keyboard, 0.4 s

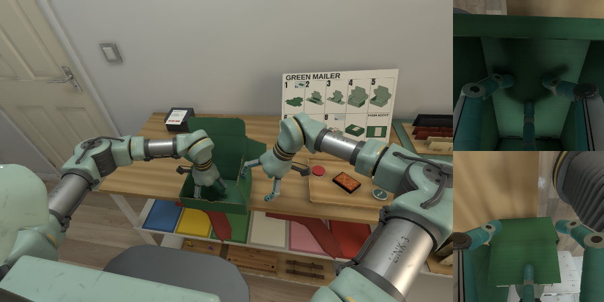R 48 597 469, -37 92 8, -66 -21 -72, 92, tips 0 -53 147, 46 26 146, -49 29 143. L -136 689 513, 0 100 -1, -34 0 94, 48, tips 0 32 146, 29 -16 147, -28 -15 146. Base. Camera 1506, -8 69 72, 99 11 0

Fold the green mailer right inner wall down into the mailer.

R> a31 f18 w17 q2 l3 x14 thumb 0 2 0 index -4 -3 0 middle 7 -4 2 L> x1
